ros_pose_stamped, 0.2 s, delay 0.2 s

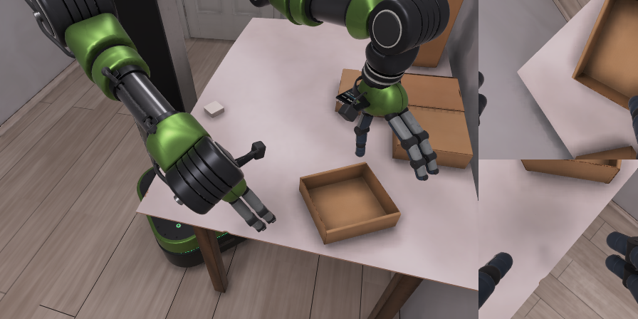R 635 -13 126, 1 41 -91, 100 0 1, 86, tips 0 -51 146, 12 52 147, -12 52 147. L 727 221 195, 48 0 -88, -88 0 -48, 126, tips 0 75 145, 12 -74 147, -12 -74 147. Camera 972 -170 644, -63 27 -73, 47 88 -8
right_pose: {position: {x: 0.6353, y: -0.0134, z: 0.1262}, orientation: {x: -0.690, y: -0.693, z: -0.152, w: 0.145}}
right_gripper: {position: 0.0859}
right_thumb: {thumb_x: 0.0000, thumb_y: -0.0515, thumb_z: 0.1458}
right_index: {index_x: 0.0115, index_y: 0.0516, index_z: 0.1473}
right_middle: {middle_x: -0.0115, middle_y: 0.0516, middle_z: 0.1473}
left_pose: {position: {x: 0.7275, y: 0.2209, z: 0.1949}, orientation: {x: -0.686, y: 0.685, z: -0.174, w: 0.174}}
left_gripper: {position: 0.1261}
left_thumb: {thumb_x: 0.0000, thumb_y: 0.0752, thumb_z: 0.1454}
left_index: {index_x: 0.0115, index_y: -0.0741, index_z: 0.1465}
left_middle: {middle_x: -0.0115, middle_y: -0.0741, middle_z: 0.1465}

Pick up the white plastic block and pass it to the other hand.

right_pose: {position: {x: 0.5351, y: 0.0558, z: 0.0969}, orientation: {x: -0.629, y: -0.659, z: -0.316, w: 0.264}}
right_gripper: {position: 0.0810}
right_thumb: {thumb_x: 0.0000, thumb_y: -0.0510, thumb_z: 0.1457}
right_index: {index_x: 0.0115, index_y: 0.0492, index_z: 0.1459}
right_middle: {middle_x: -0.0115, middle_y: 0.0492, middle_z: 0.1459}
left_pose: {position: {x: 0.7273, y: 0.2208, z: 0.1951}, orientation: {x: -0.685, y: 0.685, z: -0.175, w: 0.174}}
